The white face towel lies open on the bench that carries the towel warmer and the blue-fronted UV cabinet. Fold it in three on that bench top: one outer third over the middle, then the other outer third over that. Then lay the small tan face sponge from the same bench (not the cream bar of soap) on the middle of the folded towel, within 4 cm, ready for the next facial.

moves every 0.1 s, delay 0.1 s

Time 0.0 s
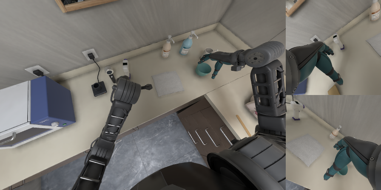C567 R590609339500600500459500591096t515488623i521606624m504606625r487607622e635606248 L478615309500600499541499409096t515512623i521394624m504394625r487393622e449628233

hold
R500498500 L500498500
R500493500e500493500 L500493500e500493500
R500485500e500485499 L500485500e500485500
R500479500e500479500 L500478500e500479500
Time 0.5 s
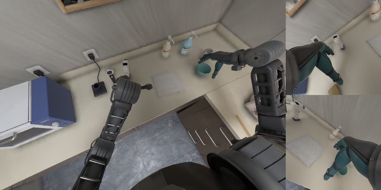C567 R590609339500600500459500591096t515488623i521606624m504606625r487607622e635606248 L478615309500600499541499409096t515512623i521394624m504394625r487393622e449629233

R500474500e500477502 L500474500e501477503
R500474500e501477503 L500474500e501477503
R500477501e500479501 L500477501e500478502
R500480500e500479500 L500480500e500479500
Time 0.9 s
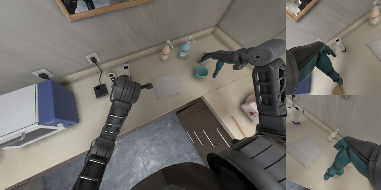C567 R590607339500600500459500591096t515488623i521606624m504606625r487607622e635606249 L478613309500600499541499409096t515512623i521394624m504394625r487393622e449628234

R500480500e500479499 L500480500e500479499
R500480500e500479499 L500480500e500479499
R500479500e500479500 L500479500e500479500
R500480500e500480500 L500480500e500480499
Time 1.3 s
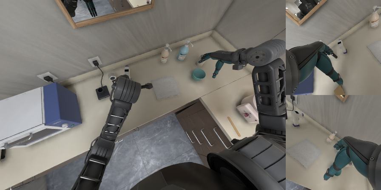C567 R590608339500600500459500591096t515488623i521606624m504606625r487607622e635605249 L478613309500600499541499409096t515512623i521394624m504394625r487393622e449627234

R500479500e500479500 L500479500e500479500
R500479500e500479500 L500479500e500479500
R500481500e500480499 L500481500e499480499
R500487500e499483497 L500487500e498483496
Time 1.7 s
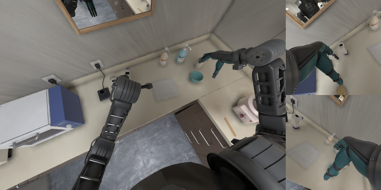C567 R590608339500600500459500591096t515488623i521606624m504606625r487607622e635606249 L478613309500600499541499409096t515512623i521394624m504394625r487393622e449628234

Re499491497 Le499491496
hold
hold
hold
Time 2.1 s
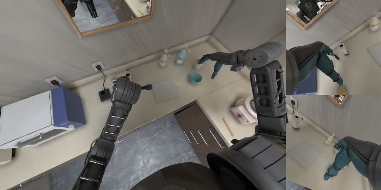C567 R590610339500600499459500591096t515488623i521606624m504606625r487607622e634606248 L478616309500600499541499409096t515512623i521394624m504394625r487393622e449628233

hold
R500499500 B500500499
B502500493
B505500480
B509500465
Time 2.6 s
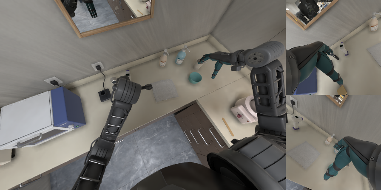C567 R590609339500600500459500591096t515488623i521606624m504606625r487607622e635606248 L478615309500600499541499409096t515512623i521394624m504394625r487393622e449628233

B513500451
B516501440
B518502432
B519503427
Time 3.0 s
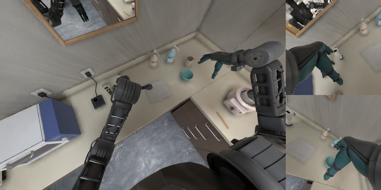C567 R590609339500600500459500591096t515488623i521606624m504606625r487607622e634606248 L478615309500600499541499409096t515512623i521394624m504394625r487393622e449628233

B519504424
B518504425
B517505429
B515506436
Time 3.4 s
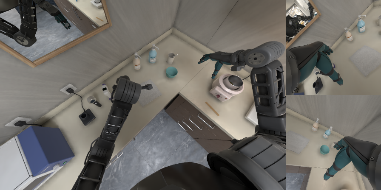C567 R590609339500600500459500591096t515488623i521606624m504606625r487607622e634606248 L478615309500600499541499409096t515512623i521394624m504394625r487393622e449628233

B512505446
B509504458
B505503472
B502502486
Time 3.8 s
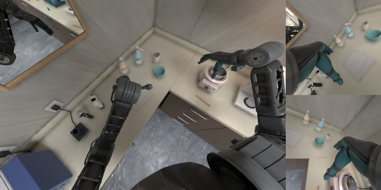C567 R590609339500600500459500591096t515488623i521606624m504606625r487607622e634606248 L478615309500600499541499409096t515512623i521394624m504394625r487393622e449628233

hold
hold
R485508503500498500500t500503501i500497501m500496500r500497500 L497508504t500497501i500503501m500504500r500504500e491500499 B500500500
R470517506499496500500t500512501i500488501m500488500r500488500 L494516508500499500500t500489501i500512501m500512500r500512500e482499499
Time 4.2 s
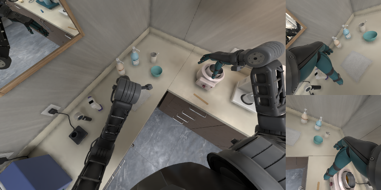C567 R590609339500600500459500591096t515488623i521606624m504606625r487607622e634606248 L478615309500600499541499409096t515512623i521394624m504394625r487393622e449628233

R458524509499494500500m500488500r500488500 L490523511499498500500t500488501m500512500r500512500e475497499
R455525510500493499500t500512500i500488500m500488500r500489500 L489525514499498499500t500487500i500512500m500512500r500512500e478498497
R452526510500493499500t500511500i500489500m500488500r500488500 L488528515499498498500t500489500i500511500m500512500r500512500e487502494
R451527509500493500500t500513500i500488500m500488500r500488500 L488529514500498498500t500488500i500512500m500512500r500512500
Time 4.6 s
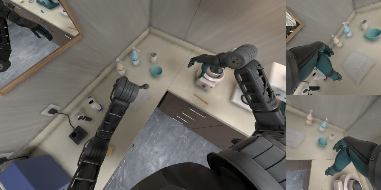C567 R577617342500600498453502588080t515499624i521594626m504595625r488595622e635602254 L475622313500600498543499410080t515501625i521406626m504405625r488405622e440627232

R452527510499493500500t500513500i500489500m500488500r500488500 L488529514500498499500t500487500i500511500m500512500r500512500
R453527510499493500500t500505500i500499500m500499500r500495500e491488534 L488529514500498500500t500495500i500501500m500501500r500505500
R454527511500494500500t501516498i500492499m500496499r500495500e482504532 L488528514500498499500t501483498i500507499m500504499r500505500e493501496
R453528510500494501500t500503500i500497500m500496500e472523528 L488529513499498499500t500497500i500503500m500503500e486497499
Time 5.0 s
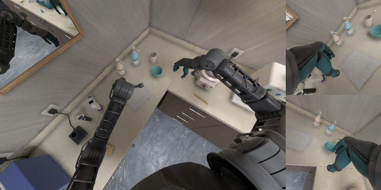C567 R555630346502600497443504582051t515514624i521580626m504580625r488580622e634594268 L469636319501600497546497411051t515486624i521420626m504420625r488420622e438629229

R452529510500493501500t501512498i500491499m500494499 L488529513499498499500t500489498i500510499m500506499e487497500
R452529510500493500500t499495500i500501500m500498500 L489529514500498499500t499505500i500500501m500502500e494499499
R453529509499493500500i500501500 L490530513500498499500i500499500
R453530509499493500500t499493501 L490531512500498499500t500506501
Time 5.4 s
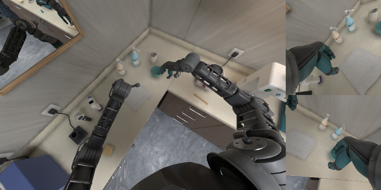C567 R535642351503600496436504576037t516523623i521574625m504576625r488578622e620606278 L465648325503600496548495413037t515477623i521426625m504423625r488423622e434628229

R454531509500494500500t500497501 L491530512500498499500
R455532509500494500500 L491531512500498499500
R456532509500494500500 L491531511500498500500
R457533509500494500500 L491531511500498500500
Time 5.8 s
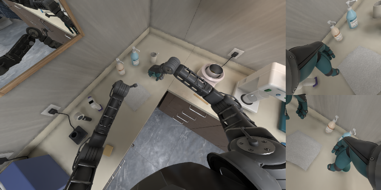C567 R516655354504600495429506570046t515516624i521577625m504577625r488578622e602616285 L461661330504600495551494414045t515483624i521423625m504423625r488423622e435628229

R458534509500494500500 L492529510
R458535508500494500500 L492527509500499499500
R459534508500494500500 L493525508500499499500
R461533508499494500500 L494523508500499499500
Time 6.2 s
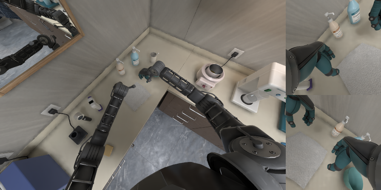C567 R498669358505600495423507563046t515517624i521577625m504577625r488578622e584621289 L457674334505600495552493415045t515483624i521423625m504423625r488423622e437628230

R465530508500495500500 L495520507500499500500
R470526507500496500500 L495517506500499500500
R476521505500497500500 L496514505
R482516504500497500500 L496511504
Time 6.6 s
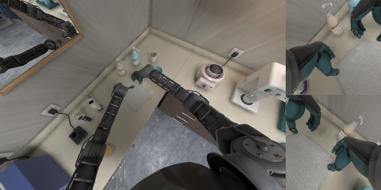C567 R482682361505600494418508557046t515517624i521577625m504577625r488578622e567621292 L455683337505600494554492416045t515483624i521423625m504423625r488423622e439627232

R490509502 L498506503500499500500
hold
R500500500 L501500500
hold
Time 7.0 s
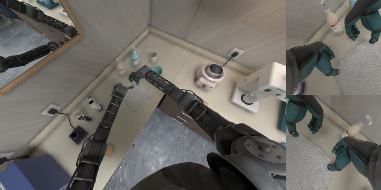C567 R477686362506600494416508554046t515517624i521577625m504577625r488578622e560620292 L454686339505600494554492416045t515483624i521423625m504423625r488423622e440626233

R500501500 L500502499
R500506499500499500500 L501507498
R501513498 L502513497500499500500
R500516498500498500500 L502517496500498500500
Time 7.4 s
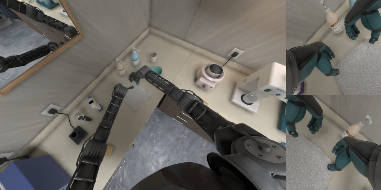C567 R477686362506600494416508554046t515517624i521577625m504577625r488578622e560620292 L454686338505600494554492416045t515483624i521423625m504423625r488423622e440627232

R501517498500498500500 L502517496500498499500
R501514499 L502515497
R501513499500499500500 L501513498500499500500
R500509500 L501510499
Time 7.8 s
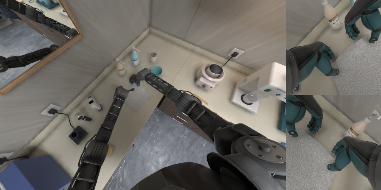C567 R478694361506600494415508552046t515517624i521577625m504577625r488578622e558621291 L455694337506600494556492418045t515483624i521423625m504423625r488423622e442628232

R500507500 L500508499
R500505500 L500506500
R501506499 L500505500
R502506499 L501505499
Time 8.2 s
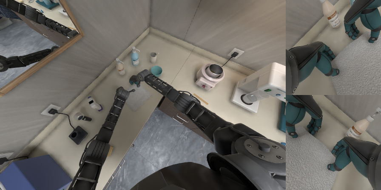C567 R477696361505600494415507551045t515516625i521575625m504577625r488578622e556621291 L455697336506600495557492418045t515483624i521424625m504423625r488423622e443628232

R502506498500500499500t500501500i500503501m500501501 L501505498m500499501
Ri500504501 Li501497501
R503506498i500505501 Li501496501
Rt500506500i500498501m500496501r500495500 Lt500494500i501503501m500503501r500505500
R504505497i500497501 L502505496m500504501
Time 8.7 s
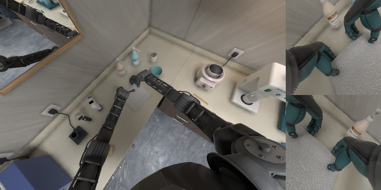C567 R477696361505600495414507551044t515516625i521573625m504575625r488578622e556621291 L455697337506600495557493418044t515484624i521426625m504425625r488423622e443628232

R505505496i500496501r500495500 L503505495i500504500r500505500
R507505495t500506500i500494500m500495500r500495500 L505505494t500495500i500506500m500505500r500505500
R507506494i500492500m500494500r500495500 L505505493m500505500r500505500
R507506494t500505500i500491499m500494500r500495500 L505504493t500496500i500506500m500505500r500505500
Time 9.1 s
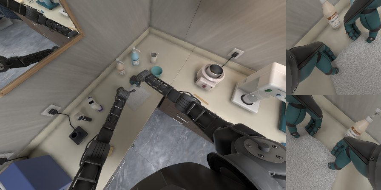C567 R478696361505600495415506551033t515522625i521571626m504570626r488571622e557621291 L455697336506600495557493418033t514477624i521430626m504429625r488430622e443628231

R506506494t500506500i500492499m500494500r500495500 L504505494t501496500i500507500m500505500r500505500
R506506494t500505500i500492499m500494500r500495500 L504505494t500496500m500505500r500505500
R506505494t500505500i500494500m500494500r500495500 L504505494t500496500i500508499m500505500r500505500
R506506494t501506500i500495500m500494500r500494500 L504505493t500496500i500509499m500505500r500505500
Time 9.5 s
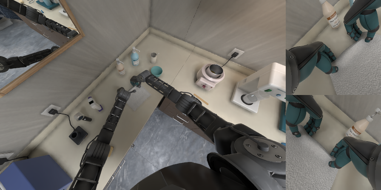C567 R479696360505600495415507551021t514527625i521562625m504564626r488565622e559622290 L456697336506600495557493418024t515473624i521434626m504435625r488436622e443629231

R506506494i500494500m500493499r500494500 L504505494t500496500i500508499m500505500r500505500
R506506494t500507500i500493500m500492499r500494500 L503505494t500497500i500507499m500506499r500505500
R506506494t500507499i500493499r500494500 L503505494t500496500i500507499m500506500r500505500
R505505496t500506499i500493499m500494499r500494500 L502505494t500496500i500507499m500505500r500505500
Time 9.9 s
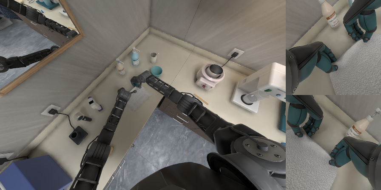C567 R480696359505600495415507551008t515533625i522556626m504557626r488557622e560623289 L458697335506600495557493418013t515468624i521440626m504441625r488442622e444629230

Rt500506500i499493499m500494500r500494500 Li500507499m500505500r500505500
Rt500501500m500494500r500494500 Lt500496500i499507499m500506499r500505500
Ri499498499m500493499r500494500 L499506496t499500500i499508499m500506500r500506500
Rt500507498i500495498m500496498 Li499503499m500505500r500506500
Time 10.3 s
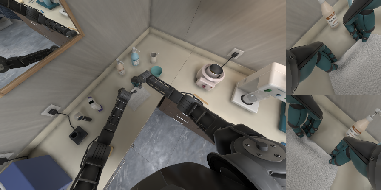C567 R480696359505600495415507551004t515534625i521552626m504553627r487550622e561623289 L458697334506600495557492418006t515467625i521443627m504447625r488448622e444629230

Rt501513496i500493497m500496497 Lm500505500
Rt501519495i499491497m501495497 Lt500493499i500507498m500501499
Rt501521494i499490497m501494497 Lt501487497i499510497m500502498
Lt501483495i499513496m501503497
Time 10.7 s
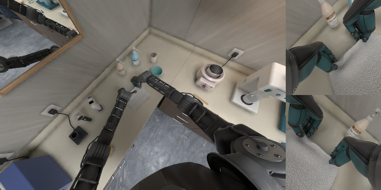C567 R480696359505600495415507551002t515534625i521551626m504552626r487547622e561623289 L458697334506600495557492418005t515467625i521445627m504450626r488453622e444629230

Lt501483495
Rt501520493i498489496m500493497 Li499513495
hold
R503505497500500500500 L499505496500500501500m500504498
R504502495501500502500 L500502495502499503500
R506499492503500505500 L501498493504499504500e493504492
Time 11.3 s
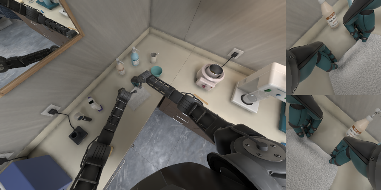C567 R480696359505600495414507551002t516535625i522551626m503552626r487547622e561623289 L458697334506600495557493418003t515465625i521445627m505450625r488453622e444629230

R507496491504500507500 L503495492506500505500e489504491
R506493493504500507500 L503492494507500506500e490504491
R505491495504500507500 L504491495507500505500e494504491
R505491496504500506500 L505492496506500504500
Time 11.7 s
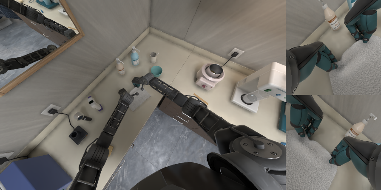C567 R482694356497600500414497552002t516535625i522551626m503552626r487547622e569626286 L459694332499600503557503418003t515465625i521446626m504449626r487453622e441631226

R504494497503500504500 L503495496504500503500
R501498499501500502500
hold
hold
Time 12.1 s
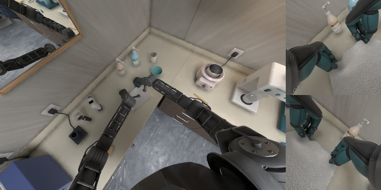C567 R483692355491599504415490551001t516535625i522551626m503552626r487547622e574628283 L460692331495599510557511419003t515465625i521446626m504449626r487452622e440632224

hold
R504496496502500504500 L504496498504500503500
R508491493505500509500 L508493496509500506500
R513493489507500512500 L512495492511500508500
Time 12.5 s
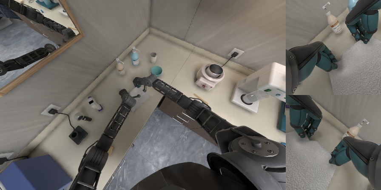C567 R483691355488599505415488551001t516535625i522551626m503552626r487547622e576628282 L460691331493599512557513419003t515465624i521446626m504449626r487452622e440633223

R514496488508500513500 L512498490512500508500
R513500489509500514500 L510501490513500509500
R512504489508499514500 L510504490512500509500
R510507491506499511500 L508506492510500507500
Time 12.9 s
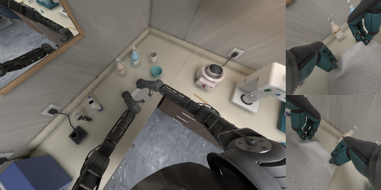C567 R488688350471594516419467549001t516536625i522551626m503552626r487547622e588630275 L465690328482594528554534423002t515464624i521446626m504449626r487452622e441636218

R507506494505500508500 L506505495507500505500
R504505495504500507500e510496501 L503505496506500504500m500506497
R505505496503500505500e507497500 L504504496505500503500
R504504498e504498500 Lt501485495
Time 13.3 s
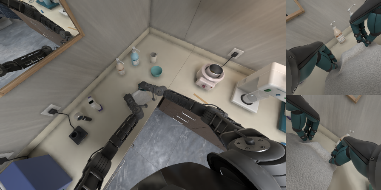C567 R490690348458588523424452545001t516536625i522552626m503552626r487547622e595628274 L467691326474588539551547428002t515464624i521446626m504449626r487452622e443637215

Re501499500 L501501500501500501500
L499500501
hold
hold
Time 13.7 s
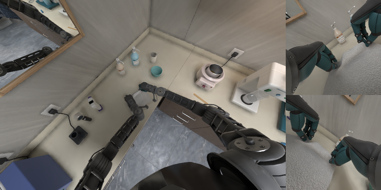C567 R491691347457587524425450544001t516536625i522552626m503552626r487547622e596627275 L468692326473587542550550429002t515464624i521446626m504449626r487452622e444637215

R500492500e505496504 L500492500
R499485500500501501500 L500485499
R500481501 L501481499e491499498
R501481498500500501500 L502481497
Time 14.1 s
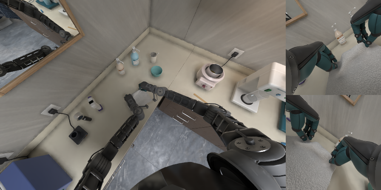C567 R491689347456587524426450545001t516536625i522552626m503552626r487547622e598626276 L468690326473587542550550429002t515464624i521446626m504449626r487452622e442637215

R503482495501500501500 L504481495502500501500
R507485493502500502500 L508485492502500502500
R510491489502500503500e518490500 L511492489502500502500
R511497490502500503500e520484507 L512498489503500502500
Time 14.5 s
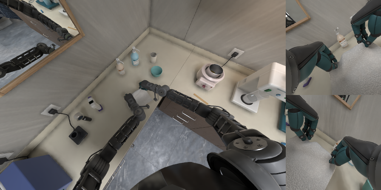C567 R492681346455586525427449545001t516536625i522552626m503552626r487547622e601627271 L469682324472586543550551430002t515464624i521446626m504449626r487452622e440638213

R508500494e513488506 L508501493
R503500497e505495503
Re501498501
Re500499501
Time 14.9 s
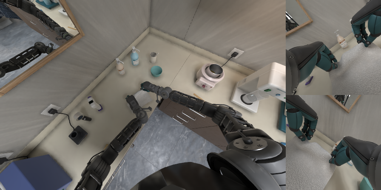C567 R496680343453584527428446544001t516536625i522552626m503552626r487547622e606622273 L473681321470584545548554431002t515464624i521446626m504449626r487452622e442638212

Re500500501
Re500500500
Re500500500
Re500500500
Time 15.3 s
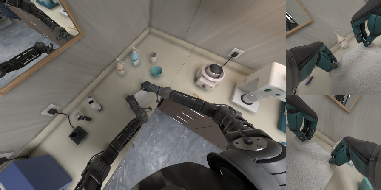C567 R496680343453584527428446544001t516536625i522552626m503552626r487547622e607622273 L473681321470584545548554431002t515464624i521446626m504449626r487452622e442638212

Re500500501
Re500500500
R500500500e500500500
Re500500500
